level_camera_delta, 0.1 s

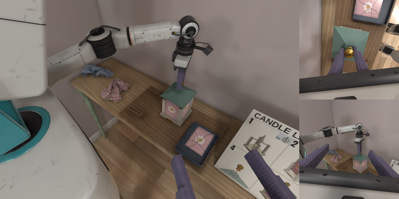R 101 253 94, -17 7 98, 96 23 15, 128. L 125 490 542, 0 100 0, -37 0 -93, 29. Base. Camera 1519, -3 74 68, 100 4 0

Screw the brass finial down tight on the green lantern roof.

R500500500 L499501501500554500494 B500500500
